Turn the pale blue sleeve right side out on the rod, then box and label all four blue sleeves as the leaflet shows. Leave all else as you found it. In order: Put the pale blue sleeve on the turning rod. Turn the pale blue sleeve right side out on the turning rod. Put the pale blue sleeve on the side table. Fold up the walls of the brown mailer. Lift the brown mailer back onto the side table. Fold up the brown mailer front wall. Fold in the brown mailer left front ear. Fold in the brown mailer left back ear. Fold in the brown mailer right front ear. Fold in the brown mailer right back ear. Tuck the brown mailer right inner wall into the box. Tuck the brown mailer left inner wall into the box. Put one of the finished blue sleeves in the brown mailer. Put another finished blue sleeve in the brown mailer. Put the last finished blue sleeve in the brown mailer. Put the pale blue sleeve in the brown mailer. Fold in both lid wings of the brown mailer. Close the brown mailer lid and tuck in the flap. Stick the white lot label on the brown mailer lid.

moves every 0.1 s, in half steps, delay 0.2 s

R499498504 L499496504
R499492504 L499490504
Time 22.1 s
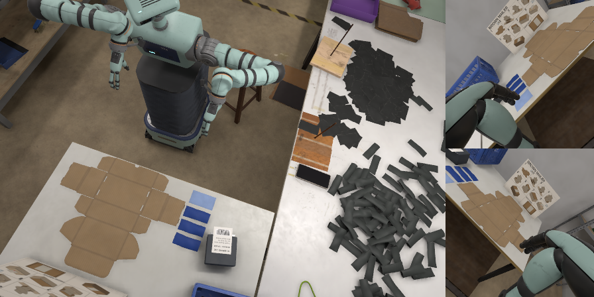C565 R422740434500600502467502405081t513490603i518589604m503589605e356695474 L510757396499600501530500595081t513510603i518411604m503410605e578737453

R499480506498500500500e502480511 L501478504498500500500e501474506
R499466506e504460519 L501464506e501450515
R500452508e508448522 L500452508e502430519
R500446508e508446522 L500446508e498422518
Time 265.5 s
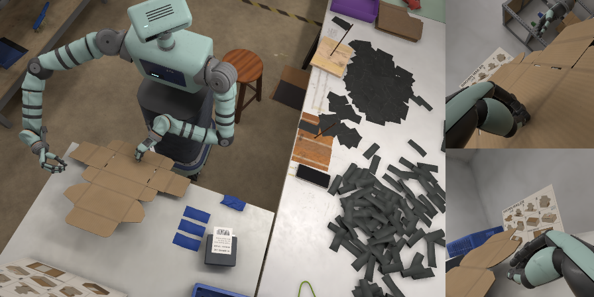C565 R362790357593528476485470406003t513532604i518547605m504548606e338745445 L433813378470586459549551571000t511457600i518459602m503454604e531798403

hold
hold
Lm501495502
hold
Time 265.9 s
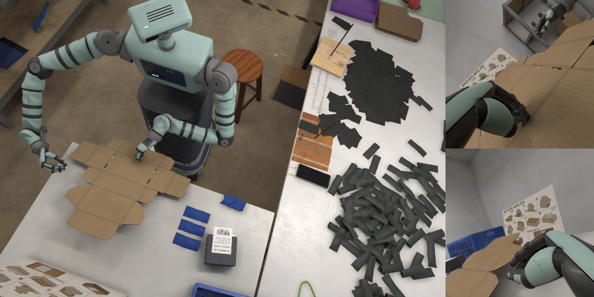C565 R362790357593528477485470406003t513532604i518547605m504548606e338745445 L433813378470586459549551571000t511457600i518459602m503454604e531798403

R512508490503492505500
R526526475508480510500 Lm500496502
R533536462512474513500 Lm500497502
R533542460513474515500 Lm500497502
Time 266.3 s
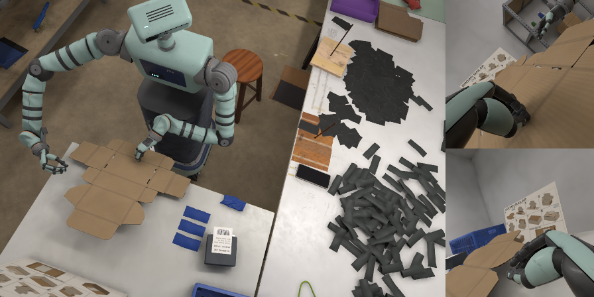C565 R365793354594531484493472404003t513532604i518547605m504548606e341747440 L433812378470586458549551571000t511457600i518459602m504453604e531798403

R536536465512478513500 Lm500496502
R542524474508484510500 Lm500495502
R546514483505490507500
R547506490 Lm500494503
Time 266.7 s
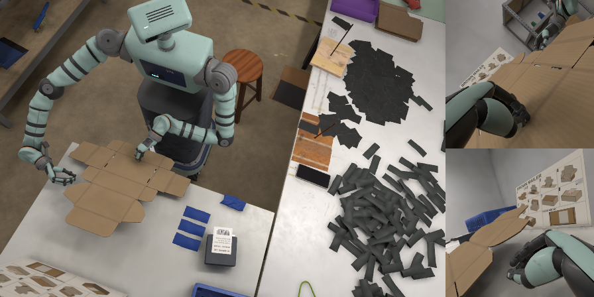C565 R373802347592540503512480403003t513532604i518547605m504548606e353753425 L433813378470586459549551571000t511458600i518459602m504454604e531798403

R549504492
R546502493 Lm499493503
R546500493
R546500493
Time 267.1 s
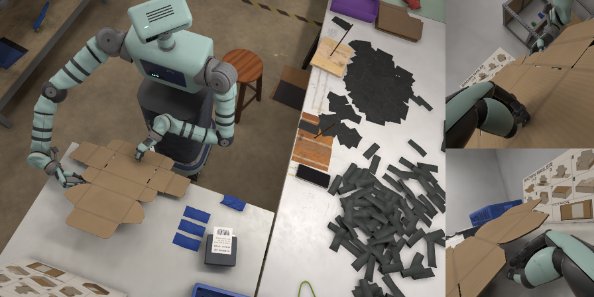C565 R383804345591541505514481403003t513532604i518547605m504548606e353753423 L433813378470586459549551571000t511465603i518454604m504452605e531798403

R546502493 Lt501503501m500496502
R544504493 Lt501503501
R531502496
R513500499 Lm500497501
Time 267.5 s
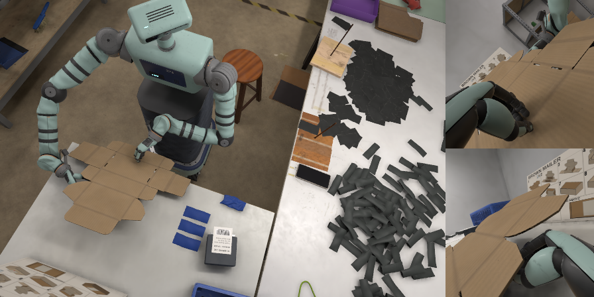C565 R391805343591541505514481403003t513532604i518547605m504548606e354752423 L433813378470586459549551571007t513470604i518451605m503449606e531798403

Lt500501500m500498501
hold
R502496502 Lm500499501
hold
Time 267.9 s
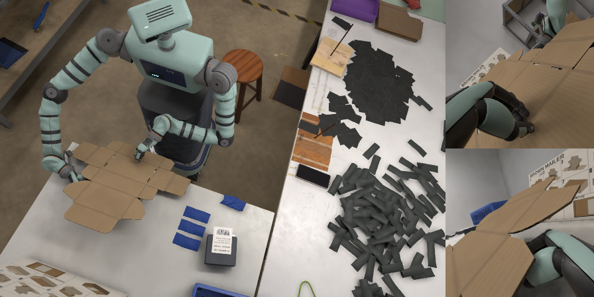C565 R394805343591541505514481403003t513532604i518547605m504548606e355753423 L433813378470586459549551571009t513471605i518451605m503449606e531798403

L500498500
L500492500t500500499m500499500
L500486498
L501482496498500502500m500501499
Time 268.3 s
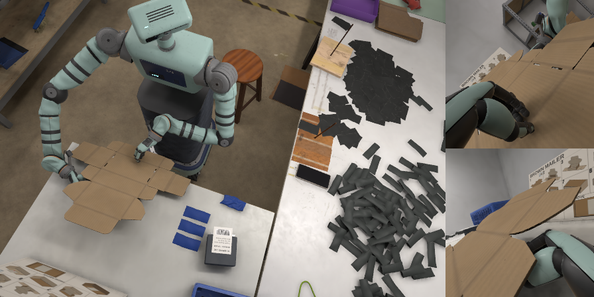C565 R394805343591541505514481403003t513532604i518547605m504548606e354753423 L433812378470586459549551571009t513472605i518451605m503449606e531798403

L497480495493500505500t499499500m500502499
L488480491488500510500
L478482487481500514500
L475484484476500515500
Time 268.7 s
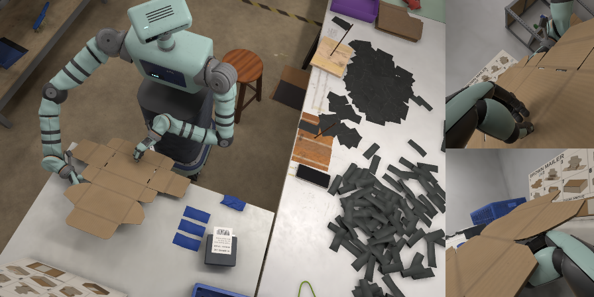C565 R394805343591541505514481403003t513532604i518547605m504548606e354753423 L432809376467583454547556568008t513471604i518451605m503450605e530797402

L475486484476500515500e486492481
L479486483481500514500
L483492482485502511500
L488500481491502506500
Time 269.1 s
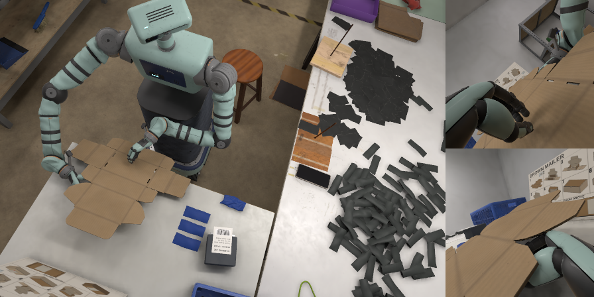C565 R394805343591541505514481403003t513532604i518547605m504548606e354753423 L426805371458570442540572557007t512471604i518451605m503450605e527796399

L494508480495500503500
L495512483
L497514487
L498516491
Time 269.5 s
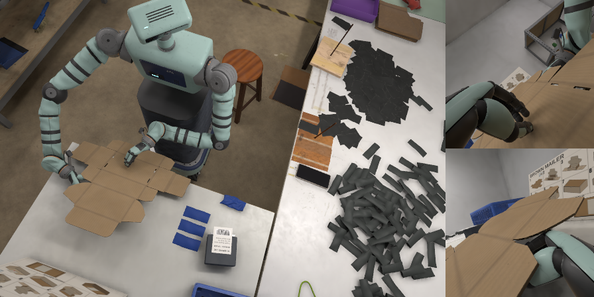C565 R394805343591541505514481403003t513532604i518547605m504548606e354753423 L423807367456565439537576554005t513468603i518451605m503450605e525795397

L499516494t499506502
Rt500499500 L499518494t499509503
L499518494t499512504
Lt499515505
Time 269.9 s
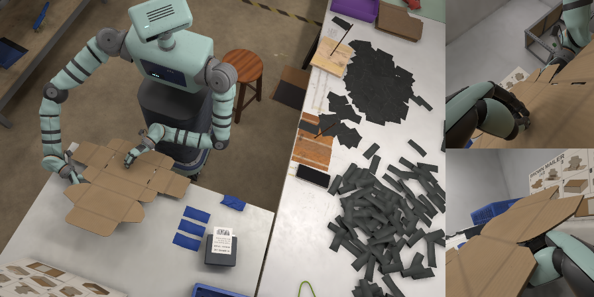C565 R394805343591541505514481403003t513532604i518547605m504548606e355753422 L423809367455565439537576554000t514461601i518451605m503450605e525795397

Lt498518506
Lt498521506
Lt498523506
Rt500500501 Lt498525506
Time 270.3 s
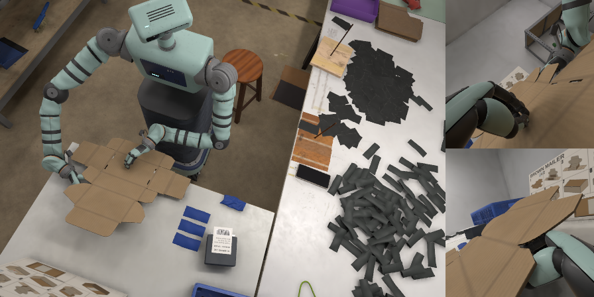C565 R394805343591541505514481403004t513531604i518547605m504548606e355753422 L423809367455565439537576553000t514460601i518451605m503450605e525796398

L497508493t498516505i499500500
L499496496505500497500t499507502i499503499m500502499
L499482494507500495500t500501500i499506498m500503498e496494489
L500476492505498495500t500495498i500508497m500505498e495492487
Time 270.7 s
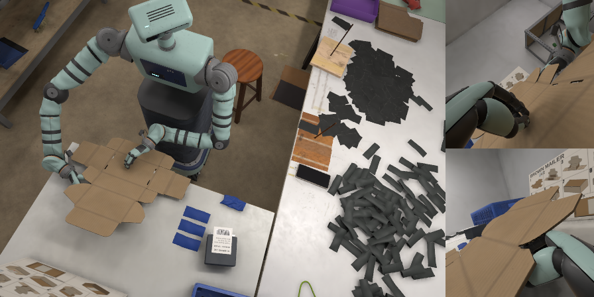C565 R394805343591541505514481403004t512531605i518547605m504548606e355753422 L423808367456566440538575554000t514461602i518451605m503451605e525795397

Rt501501499 L502476492503498495500t500492497i500508497
L502480488
L502488482t500508503i500497501m500497502
L500498482t500506503i500498501m500497502
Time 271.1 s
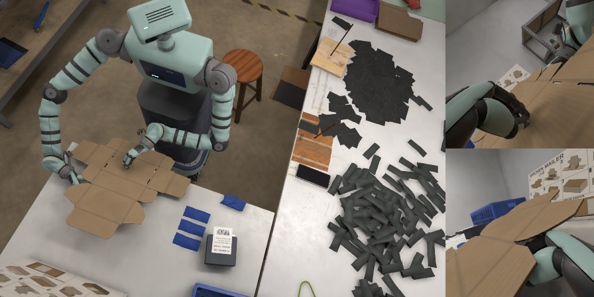C565 R394805343591541505514481403003t513532605i518547605m504548606e354753423 L423805364458569441540572557000t513461601i518454604m503455603e524794395

Rt500499500 L499504484t500507502
L500506490t500504501
L501510494
L502512498t499504501
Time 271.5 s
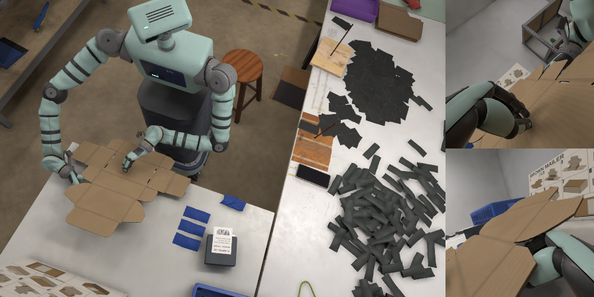C565 R394805343591541505514481403004t513531604i518547605m504548606e354753423 L423805361458569441540572557001t514466603i518452605m503452605e524793393

L500514500t498505502
Rt499500500 L500516498t498507502
L501516496t498509503
L501514496t498512503
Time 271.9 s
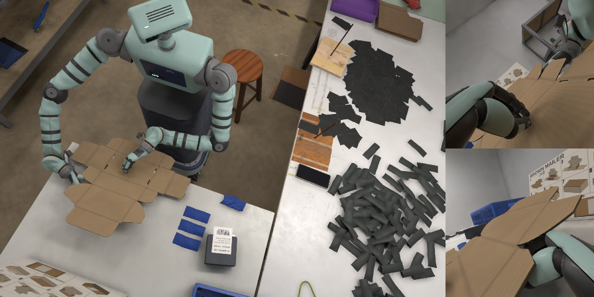C565 R394805343591541505514481403004t513531604i518547605m504548606e355753423 L423807361458569441539572557000t514462602i518452605m503452605e524793394

Lt498514504
Lt497516504
Rt501500501 Lt497517504
Lt497519505
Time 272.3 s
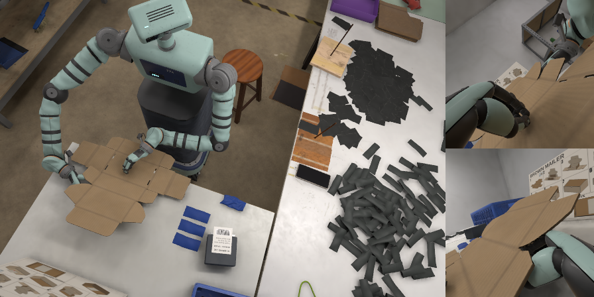C565 R394805343591541505514481403004t512531604i518547605m504548606e355753422 L423808360458569441539572557000t514462602i518452605m503452605e524793394

Rt501501500 Lt497520505
L500510498t497521504
L500512498t497521504
Rt501500500 L502512500t497522503
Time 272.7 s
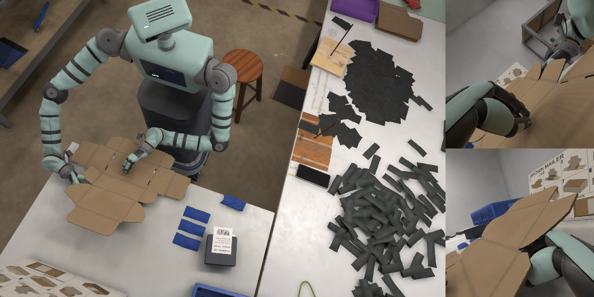C565 R394805343591540505514481403003t512532605i518547605m504548606e355753423 L422808360458569441539572557000t513463603i518452605m503452605e524794394

Lt497523504
L502512498t497524504
Lt497525504
Rt502500500 L502510500t497526503
